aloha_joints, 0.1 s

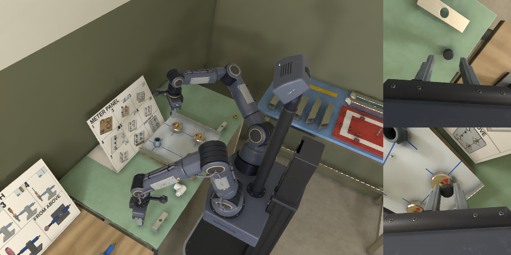R joints 17 55 73 80 -64 99 -172, 506 -92 159, 0 0 -100, 73 -68 0, 23. L joints 11 10 -25 111 -16 49 -3, 333 428 63, 1 0 -100, -38 93 0, 48. Torso joints 479. Base. Camera -79 997 1296, 28 -65 -70, -87 -48 10
[0.184, 0.169, -0.439, 1.941, -0.279, 0.857, -0.059, 0.44, 0.296, 0.962, 1.279, 1.389, -1.117, 1.729, -3.011, 0.21, 0.479, 0.000, 0.000, 0.000]

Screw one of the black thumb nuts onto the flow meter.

[0.183, 0.169, -0.439, 1.941, -0.279, 0.857, -0.059, 0.44, 0.308, 1.187, 1.574, 1.416, -1.354, 1.946, -3.009, 0.00, 0.479, 0.000, 0.000, 0.000]
